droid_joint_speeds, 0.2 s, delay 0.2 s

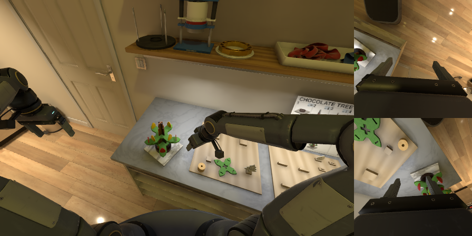R joints -20 15 -1 120 -21 36 5, 410 -97 1046, 26 20 -95, -47 88 6, 70. L joints 4 11 -25 78 -13 82 -28, 400 464 1163, 0 0 -100, 0 100 0, 110. Torso joints 570. Base. Camera 53 -1 1586, 70 -2 -71, -3 -100 0

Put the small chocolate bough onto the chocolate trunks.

[0.16, 0.08, -0.24, 0.04, -0.13, 0.04, 0.12, 0.20, 0.00, 0.00, 0.00, 0.00, 0.00, 0.00, 0.00, 0.00, 0.000, 0.000, 0.000, 0.00]
